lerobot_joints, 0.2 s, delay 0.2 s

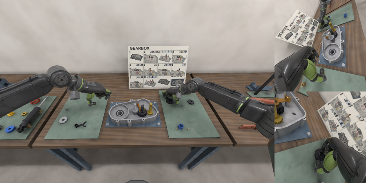R joints 71 44 -84 77 83 -45 -8, 590 -214 0, -3 -2 -100, 78 62 -4, 30, tips 16 16 107, 16 78 108, 6 44 74, -10 40 66, -22 39 60. L joints 76 59 -75 108 89 -58 -8, 479 186 120, 0 0 -100, -58 81 0, 28, tips 16 -17 107, 16 -76 107, 6 -44 74, -10 -41 66, -22 -39 60. Torso joints 340. Base. Head 0 43. Camera 106 0 545, 73 0 -68, 0 -100 0
{"right_j1.pos": 71.2, "right_j2.pos": 44.3, "right_j3.pos": -83.9, "right_j4.pos": 76.9, "right_j5.pos": 83.0, "right_j6.pos": -45.4, "right_j7.pos": -8.0, "right_grip.pos": 31, "right_thumb_x.pos": 16.5, "right_thumb_y.pos": 16.4, "right_thumb_z.pos": 107.2, "right_index_x.pos": 15.9, "right_index_y.pos": 78.3, "right_index_z.pos": 107.8, "right_middle_x.pos": 6.4, "right_middle_y.pos": 43.8, "right_middle_z.pos": 73.8, "right_ring_x.pos": -10.1, "right_ring_y.pos": 40.3, "right_ring_z.pos": 66.2, "right_little_x.pos": -21.7, "right_little_y.pos": 38.9, "right_little_z.pos": 59.9, "left_j1.pos": 76.3, "left_j2.pos": 58.9, "left_j3.pos": -74.9, "left_j4.pos": 107.7, "left_j5.pos": 88.8, "left_j6.pos": -58.5, "left_j7.pos": -7.9, "left_grip.pos": 29, "left_thumb_x.pos": 16.3, "left_thumb_y.pos": -17.1, "left_thumb_z.pos": 106.5, "left_index_x.pos": 16.1, "left_index_y.pos": -76.5, "left_index_z.pos": 107.4, "left_middle_x.pos": 6.3, "left_middle_y.pos": -43.8, "left_middle_z.pos": 74.2, "left_ring_x.pos": -10.3, "left_ring_y.pos": -40.7, "left_ring_z.pos": 65.7, "left_little_x.pos": -21.7, "left_little_y.pos": -38.7, "left_little_z.pos": 59.8, "t1.pos": 339.6, "forward.pos": 0.0, "left.pos": 0.0, "turn_left.pos": 0.0, "pan.pos": 0.0, "tilt.pos": 43.0}

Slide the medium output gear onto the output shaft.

{"right_j1.pos": 70.5, "right_j2.pos": 43.8, "right_j3.pos": -83.8, "right_j4.pos": 75.9, "right_j5.pos": 83.1, "right_j6.pos": -44.6, "right_j7.pos": -8.8, "right_grip.pos": 31, "right_thumb_x.pos": 16.4, "right_thumb_y.pos": 16.2, "right_thumb_z.pos": 107.2, "right_index_x.pos": 15.9, "right_index_y.pos": 77.7, "right_index_z.pos": 107.8, "right_middle_x.pos": 6.5, "right_middle_y.pos": 43.5, "right_middle_z.pos": 73.7, "right_ring_x.pos": -10.1, "right_ring_y.pos": 40.4, "right_ring_z.pos": 66.3, "right_little_x.pos": -21.5, "right_little_y.pos": 38.9, "right_little_z.pos": 59.9, "left_j1.pos": 76.3, "left_j2.pos": 58.8, "left_j3.pos": -75.0, "left_j4.pos": 107.5, "left_j5.pos": 88.9, "left_j6.pos": -58.5, "left_j7.pos": -7.9, "left_grip.pos": 29, "left_thumb_x.pos": 15.8, "left_thumb_y.pos": -17.3, "left_thumb_z.pos": 106.8, "left_index_x.pos": 16.2, "left_index_y.pos": -75.8, "left_index_z.pos": 107.2, "left_middle_x.pos": 6.3, "left_middle_y.pos": -43.3, "left_middle_z.pos": 73.5, "left_ring_x.pos": -10.4, "left_ring_y.pos": -40.8, "left_ring_z.pos": 65.4, "left_little_x.pos": -21.4, "left_little_y.pos": -38.7, "left_little_z.pos": 59.8, "t1.pos": 339.5, "forward.pos": -0.2, "left.pos": -0.2, "turn_left.pos": 0.0, "pan.pos": 0.1, "tilt.pos": 43.0}
